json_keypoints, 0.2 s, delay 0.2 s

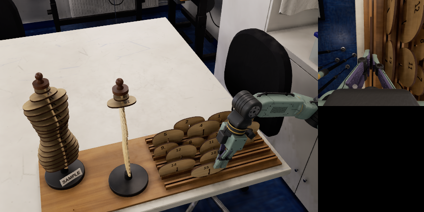R 322 475 76, -14 22 -97, 85 52 0, 4. Base. Camera -487 493 950, 76 18 -62, 23 -97 0
{"arm": {"points": [338.7, 449.0, 192.2, 312.1, 468.8, 76.2, 332.9, 481.4, 76.1]}, "base": [0.0, 0.0, 0.000]}

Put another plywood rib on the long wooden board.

{"arm": {"points": [346.0, 454.1, 184.6, 321.6, 475.1, 68.6, 338.6, 485.6, 68.6]}, "base": [0.1, 0.0, 0.000]}
